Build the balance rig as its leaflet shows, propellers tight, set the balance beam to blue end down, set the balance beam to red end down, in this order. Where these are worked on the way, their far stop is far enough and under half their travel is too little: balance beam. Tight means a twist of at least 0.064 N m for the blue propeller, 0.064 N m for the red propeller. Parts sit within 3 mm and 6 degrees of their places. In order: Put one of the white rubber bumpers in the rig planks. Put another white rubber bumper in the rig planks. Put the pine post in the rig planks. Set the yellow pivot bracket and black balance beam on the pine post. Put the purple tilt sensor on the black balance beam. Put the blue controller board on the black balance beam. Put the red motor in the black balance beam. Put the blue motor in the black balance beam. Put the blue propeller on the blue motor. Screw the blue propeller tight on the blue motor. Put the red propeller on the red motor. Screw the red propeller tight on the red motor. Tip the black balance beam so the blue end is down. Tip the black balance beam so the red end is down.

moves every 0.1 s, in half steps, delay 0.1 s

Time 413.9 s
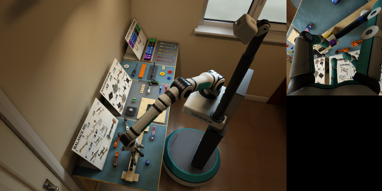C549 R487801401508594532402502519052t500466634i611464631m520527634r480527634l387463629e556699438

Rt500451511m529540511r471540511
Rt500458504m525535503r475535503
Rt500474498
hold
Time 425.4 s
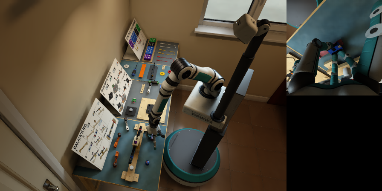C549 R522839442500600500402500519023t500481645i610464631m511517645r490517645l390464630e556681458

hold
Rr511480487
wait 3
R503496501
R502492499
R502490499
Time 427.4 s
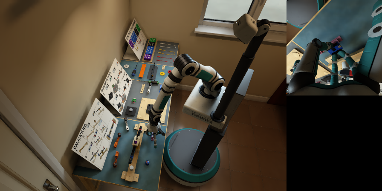C549 R522832442500600500402500519023t500481645i611464630m511517645r490517645l390464630e560676460

R498478496496500500500
R499468494494500501500
R497460495494500501500
R496454493494500501500
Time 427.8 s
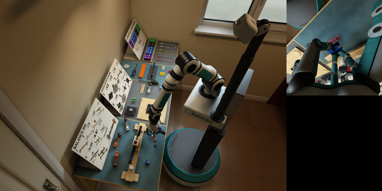C549 R522827441500600497402500519023t500481645i611464630m511517645r490517645l390464630e562673461

R495450491492500502500
R497448490493500504500
R498450492492500502500
R492454488490500503500
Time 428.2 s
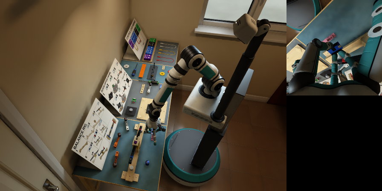C549 R521816438498600492402499519023t500481645i611464630m511517645r490517645l390464630e568666465

R482458482490500503500
R479460477490500503500
R477460476489500501500
R477458478489500501500
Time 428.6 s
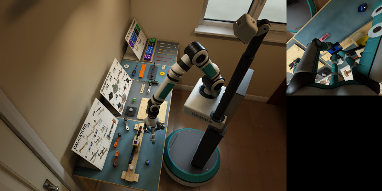C549 R516807434496599484402499519023t500481645i611464630m511517645r490517645l390464630e573662467

R478458480488500504500
R474464480488500504500
R469474480488500504500
R461484482488500504500
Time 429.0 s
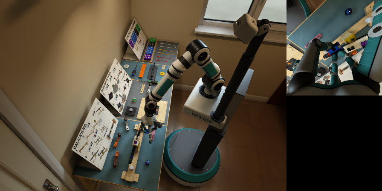C549 R510799429494597476402499520023t500481645i611464630m510517645r490517645l390464630e575660469

R457490486487500502500
R454494490490500503500
R455498491490500503500
R465506493
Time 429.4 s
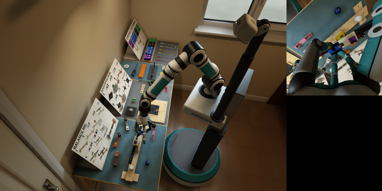C549 R500797425492595469402498520023t500481645i611464630m510517645r490517645l390464630e571663470

R473514500
R482516500
R489512501
R496504500499500503500
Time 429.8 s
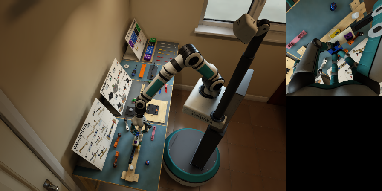C549 R494801425492594467402499520023t500481645i611464630m510517645r490517645l390464630e566667469

hold
hold
hold
hold
R502502499
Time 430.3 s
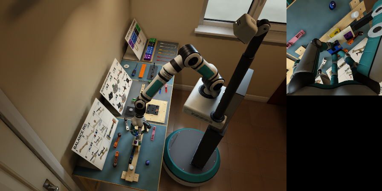C549 R494801424491594466402498520023t500481645i611464630m510517645r490517645l390464631e565668469

R498504496
R498506496500498500500
R500506496
R503506496
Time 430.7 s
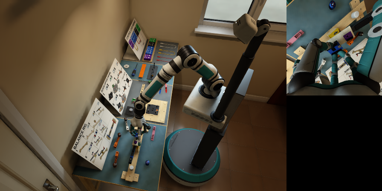C549 R493803424492594466402498519023t500481645i611464630m510517645r490517645l390464631e564669468

R503504496501500502500
R502502499
hold
R503498501500500500500
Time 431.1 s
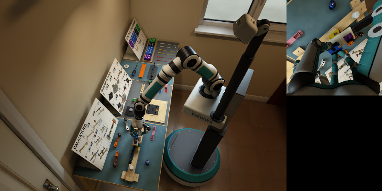C549 R493804423491594467402498519023t500481645i611464630m510517645r490517645l390464630e563669468

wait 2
R503500501
R502502499
R502502499
R502502499502500499500
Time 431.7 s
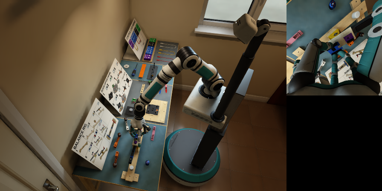C549 R493804423492594467402498519023t500481645i611464630m510517645r490517645l390464630e563670467

hold
R501500502
hold
hold
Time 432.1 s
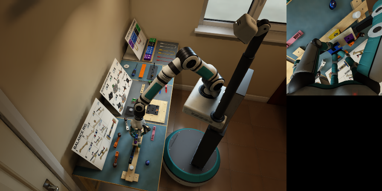C549 R493805423492594468402498519023t500481645i611464630m510517645r490517645l390464631e563670467

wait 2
R499500503
R501502502
R501502502
R501502502
hold
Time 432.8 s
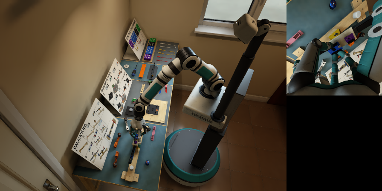C549 R493805423492594468402498519023t500481645i611464630m510517645r490517645l390464631e562671467

hold
R501502502
hold
R499504503
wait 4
R497502504
hold
hold
R499504503
R500504500
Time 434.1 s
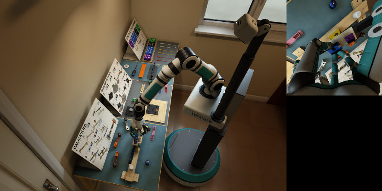C549 R493805423492594467402499518022t500481645i611464630m510516645r491516645l390464631e562671467

R500506500
R501506497
R501508497
R501508497
